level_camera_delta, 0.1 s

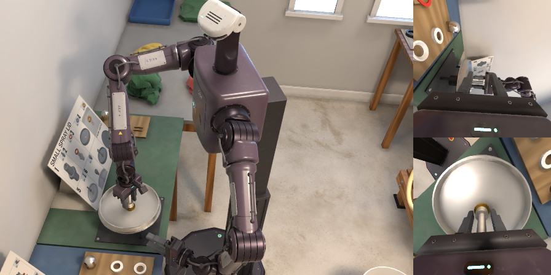R -228 1362 1040, 0 100 0, -57 0 -82, 38. L -126 1315 840, -89 0 46, 0 -100 0, 41. Base. Camera 1476, 4 69 72, 100 -5 0

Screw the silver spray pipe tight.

R500500500500500500463
